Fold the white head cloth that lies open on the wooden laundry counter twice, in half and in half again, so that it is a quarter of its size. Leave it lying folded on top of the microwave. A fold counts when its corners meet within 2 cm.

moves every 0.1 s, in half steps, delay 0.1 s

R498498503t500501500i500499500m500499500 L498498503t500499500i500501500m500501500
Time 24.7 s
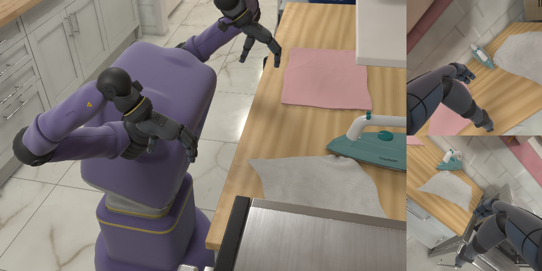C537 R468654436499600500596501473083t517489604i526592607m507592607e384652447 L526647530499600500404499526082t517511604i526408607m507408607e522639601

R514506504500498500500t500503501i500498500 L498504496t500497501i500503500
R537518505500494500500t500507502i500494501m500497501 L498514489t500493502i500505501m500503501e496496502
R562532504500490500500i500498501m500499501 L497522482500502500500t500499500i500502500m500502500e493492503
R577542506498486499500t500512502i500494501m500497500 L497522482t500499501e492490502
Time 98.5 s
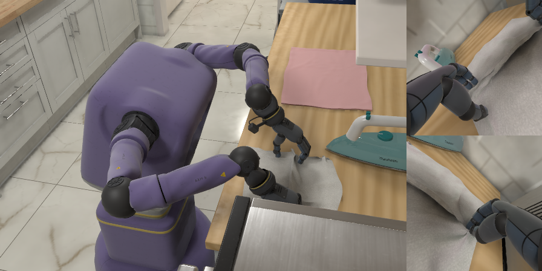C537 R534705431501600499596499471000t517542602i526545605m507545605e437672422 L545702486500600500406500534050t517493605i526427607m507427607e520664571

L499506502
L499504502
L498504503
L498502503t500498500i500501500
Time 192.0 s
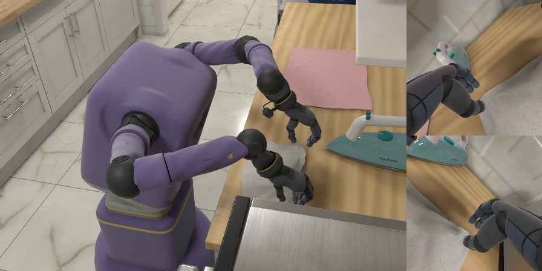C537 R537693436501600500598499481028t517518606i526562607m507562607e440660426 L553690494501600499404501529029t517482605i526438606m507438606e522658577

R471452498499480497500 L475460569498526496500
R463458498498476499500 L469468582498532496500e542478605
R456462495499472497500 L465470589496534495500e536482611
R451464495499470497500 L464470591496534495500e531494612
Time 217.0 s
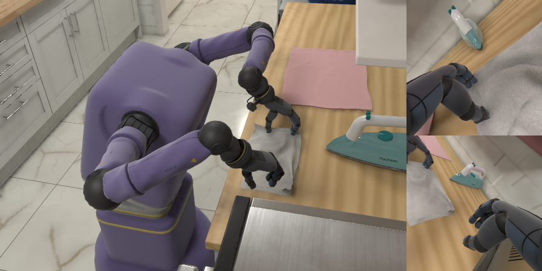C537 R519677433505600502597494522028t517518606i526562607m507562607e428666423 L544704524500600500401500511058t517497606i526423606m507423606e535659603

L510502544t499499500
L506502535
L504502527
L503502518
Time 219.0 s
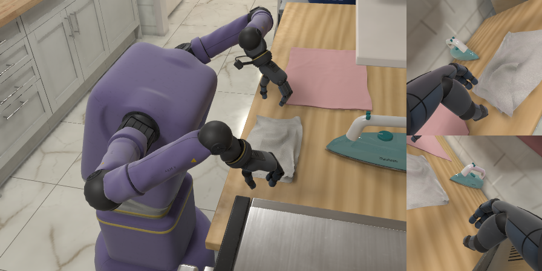C537 R519677433506600502597494522028t517518606i526562607m507562607e428667423 L539686538500600501419500558049t517492606i526427607m507427607e536655625

L490514482500472500500
L484520473500462500500
L481522471498456499500
L481530471498454499500
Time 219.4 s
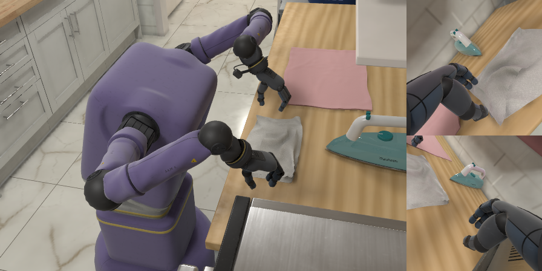C537 R519677433505600502597494522028t517518606i526562607m507562607e428667423 L536690533500600500406500535050t517493606i526427607m507427607e534653614

L482536472498458499500
L488540478500468500500
L491540487499478502500e498512463
L493536496e502512482
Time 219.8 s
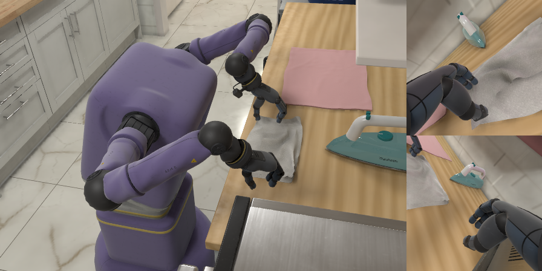C537 R519677433505600502597494522028t517518606i526562607m507562607e428667423 L534699527500600500400500510050t517493606i526427607m507427607e533654603

L496526500498498499500
L499514502
hold
L498498503
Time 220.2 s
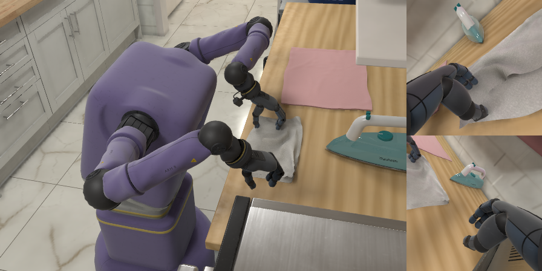C537 R519678433505600502597494522028t517518606i526562607m507562607e428666423 L534703527500600500400500509050t517493606i526427607m507427607e533655602

hold
hold
L499500502
L499502502
L499504502
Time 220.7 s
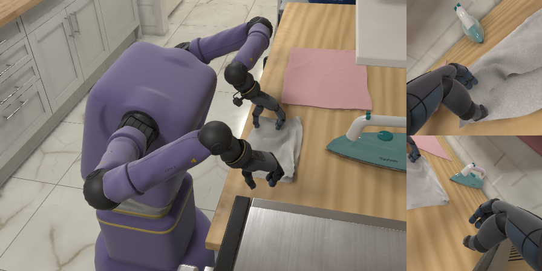C537 R519677433505600502597494522028t517518606i526562607m507562607e428666423 L533703527500600500400500509050t517493606i526427607m507427607e533656602

L498506503
L498506503
L498506503
hold
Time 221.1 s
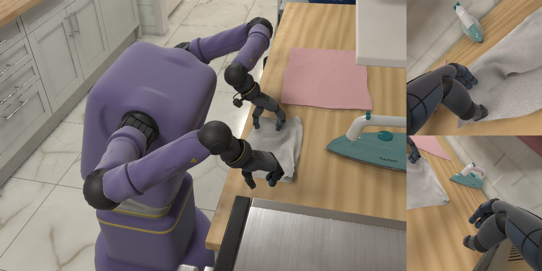C537 R519677433505600502597494522028t517518606i526562607m507562607e428666423 L534704527500600499400500509050t517493606i526427606m507427606e533656602

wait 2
L503506502t500507500i500493500m500493500
L509506501502500501500i500492500m500492500
L511506502t500514499i500485499m500485499
L511506502t500513499i500486499m500486499
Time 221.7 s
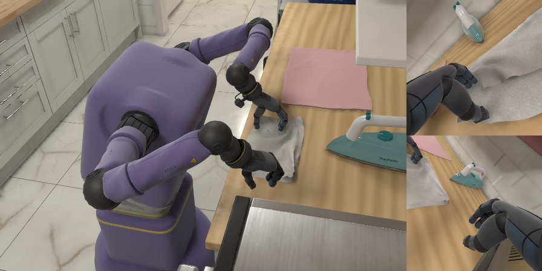C537 R519677433505600502597494522028t517518606i526562607m507562607e428666423 L535704527500600500400500509063t517499606i526420606m507420606e534656602

Lt500512498i500488499m500488499
L500500504t500508498
L497480505500502500500t500501500i500499501m500499501
L498456503500506500500t500492502i500508501m500506501
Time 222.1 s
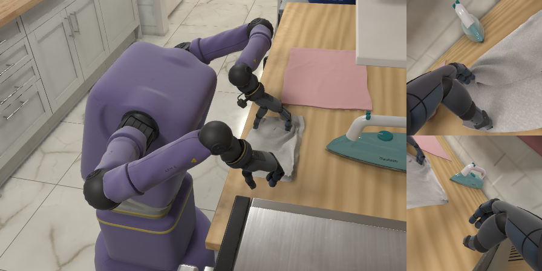C537 R519678433505600502597494522028t517518606i526562607m507562607e428666423 L536704527499600500400499509082t517509604i526409605m507409605e534657602

L498442503500516500500t500484503i500513501m500509501
L498442506500528500500t501477503i500517501m500511501
L499456509500540500500t500497500i500502500m500501500
L498470511500548500500t500508499i500497500
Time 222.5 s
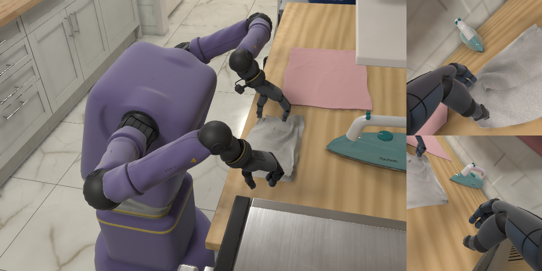C537 R519677433506600502597494522028t517518606i526562607m507562607e428666423 L536692528499600500404499529055t517492608i526421607m507421607e534653608

L496478510500550500500
L496480510501550498500e509510541
L496482510501548498500t500503499
L497482508500544500500i500499500m500499500
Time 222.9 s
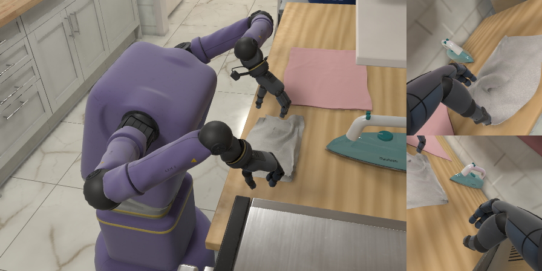C537 R519677433505600502597494522028t517518606i526562607m507562607e428666423 L536688529500600501422500562072t517504606i526416607m507416607e536655617

L498486506500534500500
L498490506500524500500
L497494505500512500500
hold
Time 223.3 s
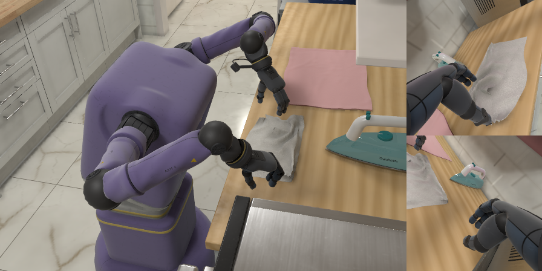C537 R519677433505600502597494522028t517518606i526562607m507562607e428666423 L536686530500600501435499576073t517504606i526416607m507416607e537658620

hold
L496504488500518500500t500495500i500509500m500509500
L492510471500536500500
L488514459499548502500i500504500m500504500
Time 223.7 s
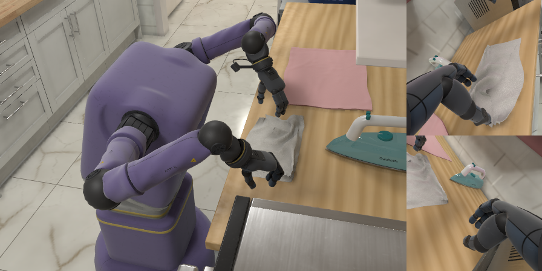C537 R519677433506600502597494522028t517518606i526562607m507562607e428666423 L535687528500600501443499582066t517502606i526420607m507420607e537659619

L486516455499556502500t500496500i500503500m500503500
L487522454500558500500t500496500
L486526455500556500500t500498500m500501500
L488538464500544500500t500488500i500508499m500505499
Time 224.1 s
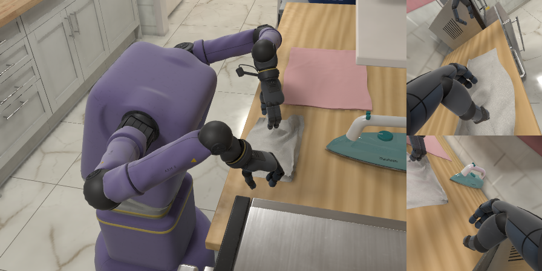C537 R519677433505600502597494522028t517518606i526562607m507562607e428666423 L532692518500600501480499598057t517497606i526424607m507424607e539667612

L492546476498530499500t500496500i500503499m500501499e504536474
L495544490500516500500t501488500i500509499m500505500
L498534499500506500500t500504499i500498500m500498500
L498518503t500505500
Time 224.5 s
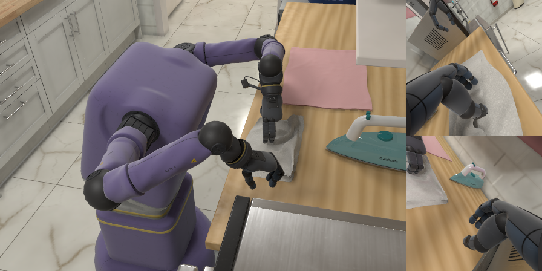C537 R519677433506600502597494522028t517518606i526562607m507562607e428667423 L531702512499600501500499600043t517488606i526429606m507429606e541676606

hold
Lt500503500
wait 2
L499500502
L499502502
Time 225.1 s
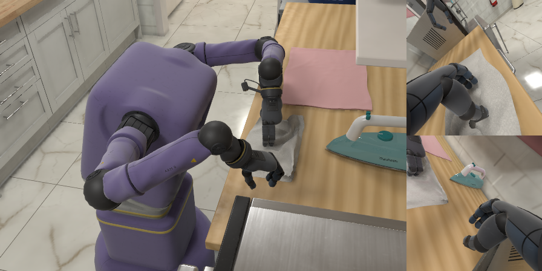C537 R519677433506600502597494522028t517518606i526562607m507562607e428667423 L531703513500600501500499600053t517494606i526426606m507426606e541676607

L498502503
L498502503
hold
L499502502
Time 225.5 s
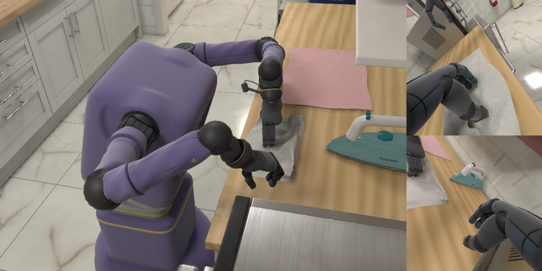C537 R519677433505600502597494522028t517518606i526562607m507562607e428667423 L531704513500600501500499600053t517494606i526426606m507426606e541677607

Li500499500
L498502503
Li500499501m500499501
hold
Li500499501
L499504502
Lm500499500
L498504503500500500500
L498506503498500499500i500498500
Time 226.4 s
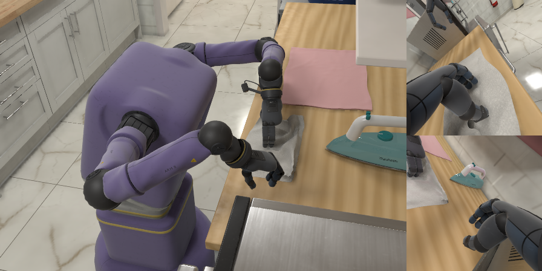C537 R519677433505600502597494522028t517518606i526562607m507562607e428667423 L531704513499600500500500600053t517494606i526425607m507425607e541677607

hold
L499506502500500500500m500499500
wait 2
Lm500501500
Lt500505500i500494500m500495500
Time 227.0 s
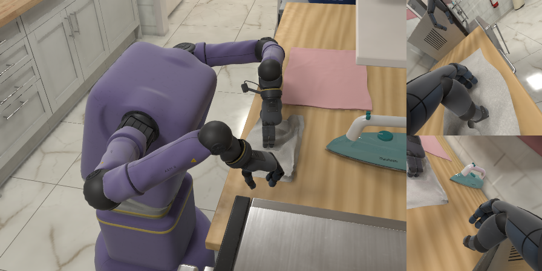C537 R519677433505600502597494522028t517518606i526562607m507562607e428667423 L531704513500600499500501600054t517495605i526425607m507425607e541678608

L498506499502500501500t500506500i500493500m500494500
L499506494t500508500i500492500m500494500
L498506492t500512499i500489499m500492499
L498504492t500510499i500490499m500492500
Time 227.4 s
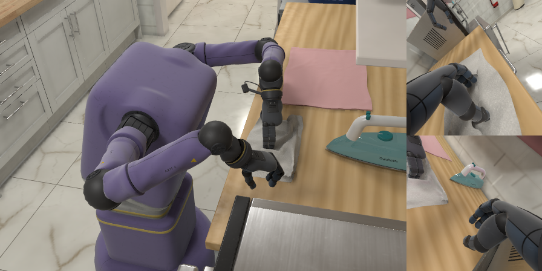C537 R519677433505600502597494522028t517518606i526562607m507562607e428667423 L531704511499600499500501600067t517501606i526418607m507418607e541678606

L498504492501500498500t500514496i500485498m500487499
L498504492t500512496i500487498m500489499
Lt500509496i500489498
L498500499t500501500i500494499m500497500
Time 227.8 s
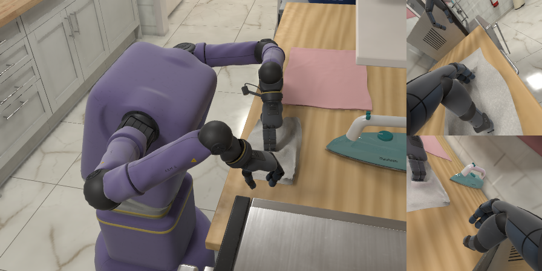C537 R519677433505600502597494522028t517518606i526562607m507562607e428667423 L531704509500600499500501600082t517514602i526405605m507405605e541678604

L499488502t500495502i500498500m500501501
L498474503t500494503i500500501m500503502
L496456502t500495502i500504501m500506501
L497444501i500506501m500506501
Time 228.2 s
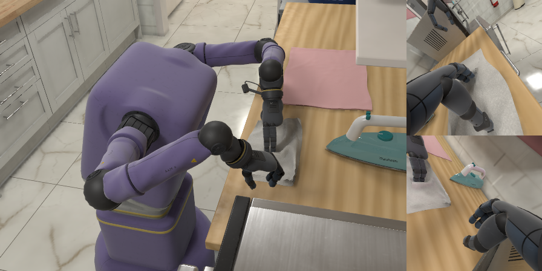C537 R519677433505600502597494522028t517518606i526562607m507562607e428667423 L531700509500600500500500600082t517511604i526405606m507405606e540675603

L492442495
L486446489
L486454489i500502500m500502500
L489464491i500501500m500501500
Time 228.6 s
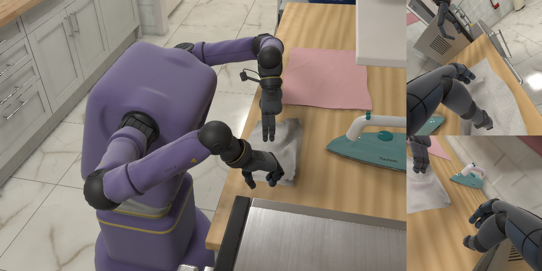C537 R519677433506600502597494522028t517518606i526562607m507562607e428667423 L529690507500600500500500600082t517509605i526409606m507409606e538670600

L495480497
L497492501
Le498494499
hold
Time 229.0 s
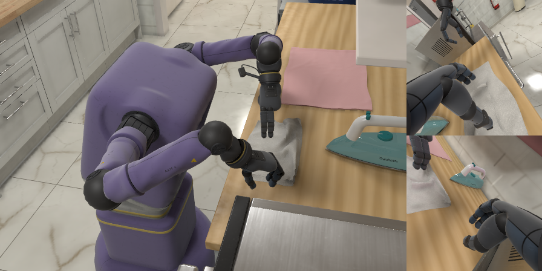C537 R519677433505600502597494522028t517518606i526562607m507562607e428667423 L529686506500600500500500600082t517509605i526410606m507410606e537667598

hold
L491510477500506500500t500492501i500507500m500507500
L482520450500512500500t500485501i500513500m500513500
L475532434500516500500i500513500m500513500e477500440
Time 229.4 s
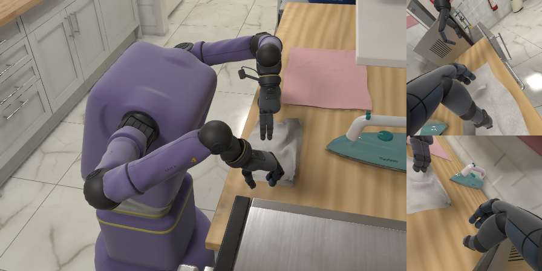C537 R519677433505600502597494522028t517518606i526562607m507562607e428666423 L527688502500600500503500600076t517505605i526413606m507413606e536667596

L475540434499516497500t500499500i500501500m500501500e471484446
L483544452499512497500t500490500i500507500m500504500e476490459
L488544471498508499500t500498500i500504500m500504500e488506474
L494540487t500489500i500507500m500504500e499518487
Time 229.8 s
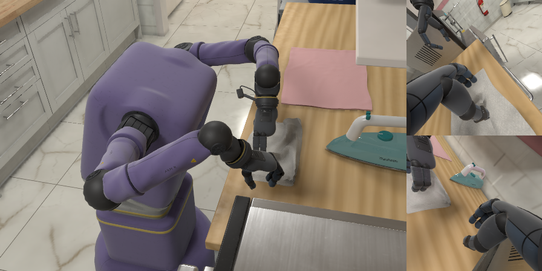C537 R519677433506600502597494522028t517518606i526562607m507562607e428667423 L523698489501600500514500599053t517493606i526424606m507424606e530666584

L497532498t501480498i500514499m500507500e504522493
L498518503t500502500i500501500m500501500e504514498
hold
hold
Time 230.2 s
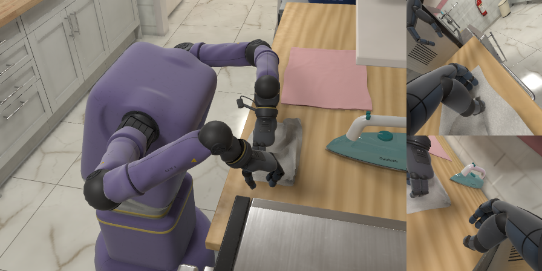C537 R519677433505600502597494522028t517518606i526562607m507562607e428666423 L523703488500600500514500599040t517485606i526429606m507429606e531668584

hold
hold
L499500502
L499502502
L498504503
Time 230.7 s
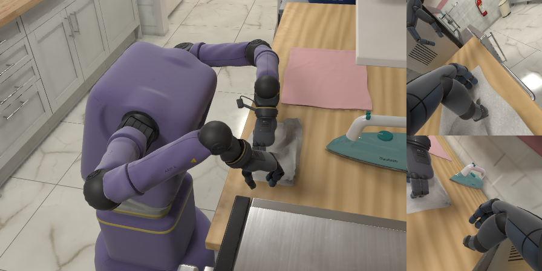C537 R519677433506600502597494522028t517518606i526562607m507562607e428666423 L523704488500600500514500599051t517493606i526426606m507426606e531669584

L498504503
L498506503
hold
hold
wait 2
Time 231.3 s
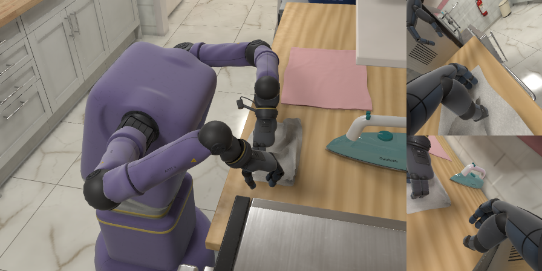C537 R519677433505600502597494522028t517518606i526562607m507562607e428666423 L523704488500600499514501599051t517494606i526426606m507426606e531669584

L499498502500500500500t500513499i500486500m500488500
Lt500516499i500484500
L498498503i500484499
Lt500504500i500489499
L498492503t500498500
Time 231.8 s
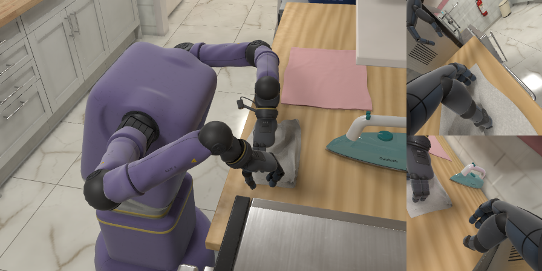C537 R519677433505600502597494522028t517518606i526562607m507562607e428666423 L523704488500600499514501599081t517509605i526412606m507412606e531669584

L498486503t500497501i500499500
L498472503500502500500t500493502i500506501m500504501
L498452503t500489502i500510501m500507501e487470494
L499446509500496500500t500501500i500501500m500501500e486456500
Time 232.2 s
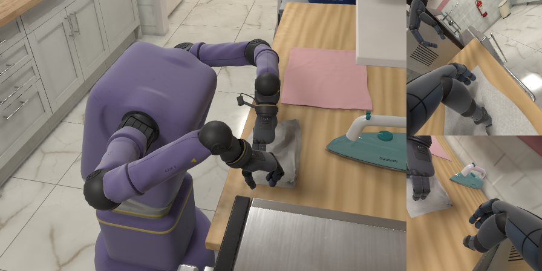C537 R519677433505600502597494522028t517518606i526562607m507562607e428666423 L523698488500600500515500599071t517502607i526415607m507415607e530665584

L499452521502490501500t500498500i500502500m500501500
L502462527502488501500t500506498i500497499m500497499
L504470524500488500500
L502478515500492500500t500504499
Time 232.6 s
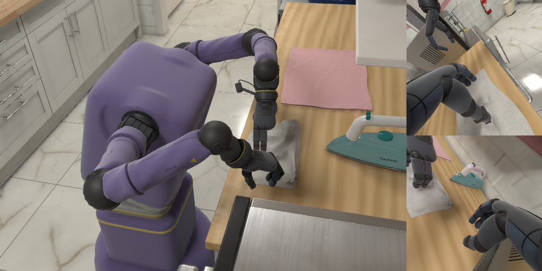C537 R519678433505600502597494522028t517518606i526562607m507562607e428666423 L524690492500600500507500600073t517503606i526415606m507415606e529658588

L499488509
hold
hold
R501506532499488502500 L497504524500508500500t500494500i500507500m500507500
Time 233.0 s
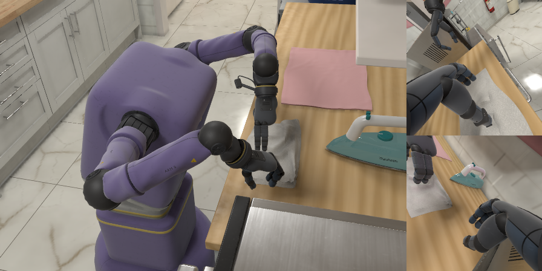C537 R519677433505600502597494522028t517518606i526562607m507562607e428666423 L524689493500600501506499600076t517506606i526414606m507414606e529658589

R502518563497476501500 L497512546498516499500t500488500i500513500m500513500
R506526587497468501500 L501518555498518499500t500488500i500513500m500513500
R506530599499462502500 L500522552500518500500t500489499i500512500m500512500e524522544
R505534603500460500500 L498526544500516500500t500489500i500512500m500512500e520522539
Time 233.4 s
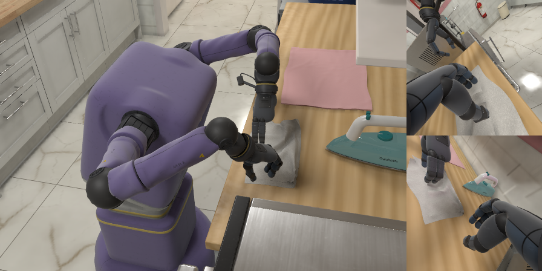C537 R521683450504600501590496544028t517518606i526562607m507562607e431665423 L524693503500600500518500598050t517493606i526428606m507428606e534661598

R507534601500462500500 L499530535500514500500t500496500i500502500m500501500e517526525
R507538590500468500500 L498532525500510500500t501487499i500508499m500504500e514526516
R505544577500476500500 L498530518500506500500t500497500i500504500m500504500e510522514
R505548560500486500500 L500524512t500497500
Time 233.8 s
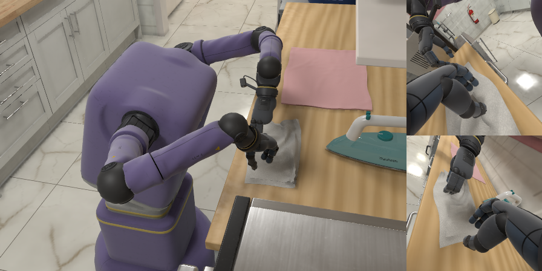C537 R522691468503600502578496563028t517518606i526562607m507562607e436663424 L524699509500600500526500597035t517484605i526434606m507434606e537665602

R503548544500494500500 L498518506t500495499i500505499
R502542527 L498516503t501483496i500511497m500506499
R500532514 L499514502t500496500i500503500m500501500
R500516507500500500500 Lt499505501i500498501m500498501
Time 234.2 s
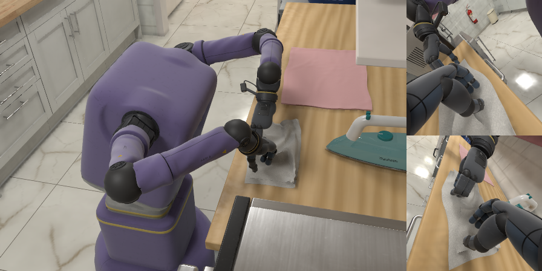C537 R523702476503600502575496567028t517518606i526562607m507562607e440663425 L524704509500600500526500597015t518473604i526442605m507442605e538668604

L498502503i500495501
Lt499509501i500495501
Lt500508501i500495501
Lt500508501
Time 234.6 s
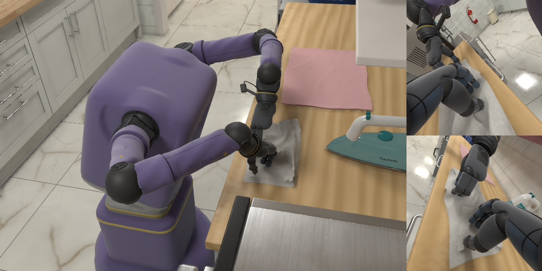C537 R523703476503600502574496567028t517518606i526562607m507562607e440663425 L524704509500600499526501597025t517480605i526439606m507439606e538668604

Lt500507501i500495501
Lt499507501i500495501
R499502502 Li500495501
R499504502 Lt499507501i500495501
hold
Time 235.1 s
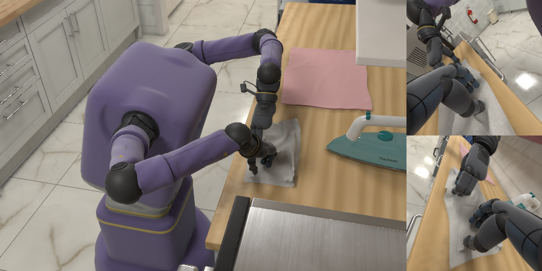C537 R523704476503600502575496567028t517518606i526562607m507562607e440664424 L524704509500600499526501597029t517483606i526438606m507438606e538668604

R498496503 Li500495501
R498496503
hold
R499498502
hold
R498498499 Lt500504501
R495498497 Lt500504500
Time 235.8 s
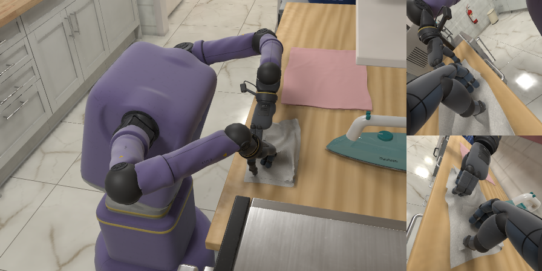C537 R523704476503600502574496567028t517518606i526562607m507562607e440664424 L524704509500600500526500597031t517483606i526437607m507437607e538668604

R494498494
R494498491
R493498488
R493498488 Lt500502500
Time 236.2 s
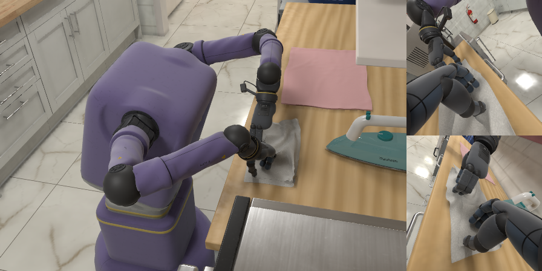C537 R522704474503600502575496567028t517518606i526562607m507562607e439665424 L524704509500600499526501597032t517485606i526436607m507436607e538668604

R495498492 Li500497500
R496498495
Lt500501500
Lt500498500i500501500m500502500
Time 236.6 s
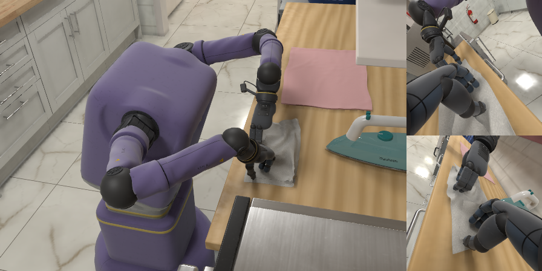C537 R521704472503600502575496567028t517518606i526562607m507562607e437666423 L524704509500600499526501597033t517485606i526436607m507436607e538668604

Lt500493499i500505499m500503499
Lt501489498i500508498m500504499
Lm500504499
Lt500494499i500504499
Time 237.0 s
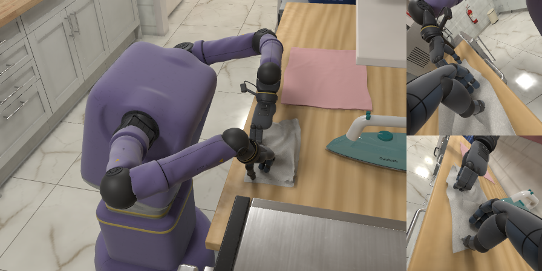C537 R521704472503600502575496567028t517518606i526562607m507562607e437666423 L524704509500600500526500597020t517477604i526441605m507441605e538668604

Lt500499500i500502500
Lt500502501i500500501m500499501
L498498503
hold
Li500501500m500500501
Lt500499500
L498498503
Li500501500
Li500502500m500501500
L499498502
hold
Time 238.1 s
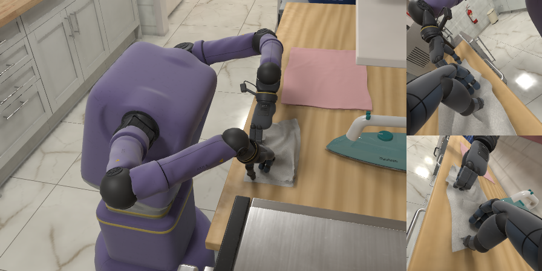C537 R521704472503600502575496567028t517518606i526562607m507562607e437666423 L524704509500600500526500597017t517476605i526444606m507444606e538668604

R500492504 L499500502t500501500i500499500m500499500
R501484510 L499504502t499505501i500495501m500494501
R505482522 Lt499509501i500490501m500490501
R509490534 Lt499510501i500489501m500489501
R509500534 Lt500510500i500490500
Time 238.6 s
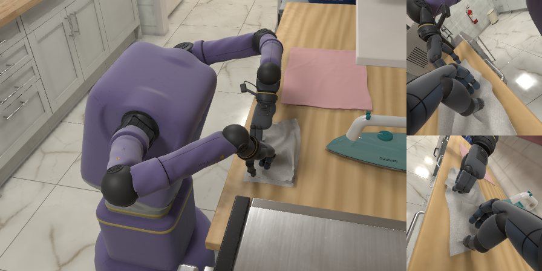C537 R522702475503600502575496567028t517518606i526562607m507562607e440663425 L524704509500600499526500597026t517480605i526439606m507439606e538668604

R505508522 Lt500509500i500493500
R502512511 Lt500508500i500494500m500498500
R500510504 Lt500508500
R498506503
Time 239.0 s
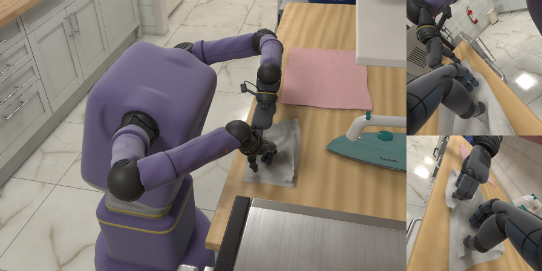C537 R524704479503600502574496567028t517518606i526562607m507562607e442662425 L524704509500600499526500597036t517486605i526433606m507433606e538668604

Lt500507500i500495500
R497500501
R496500495
R494500491 Lt500502501
